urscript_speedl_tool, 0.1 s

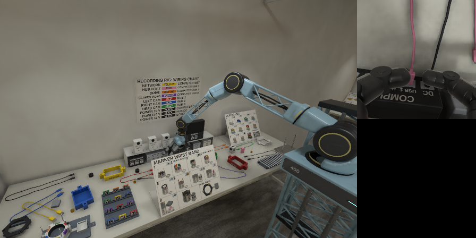R 42 778 1157, -5 100 8, -82 0 -57, 15, tips 0 -20 158, 30 123 158, 0 18 160, -30 124 158. Base. Camera 1636, 2 39 92, 100 -5 0

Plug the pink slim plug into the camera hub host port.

speedl(in_tool([0.001, 0.196, -0.101, -0.11, -0.14, -1.03]), a=5)
rq_move(230)
set_thumb([0.000, 0.010, 0.000])
set_index([0.000, 0.000, 0.000])
set_middle([0.000, 0.000, 0.000])
set_ring([0.000, 0.000, 0.000])
set_base([0.000, 0.000, 0.00])
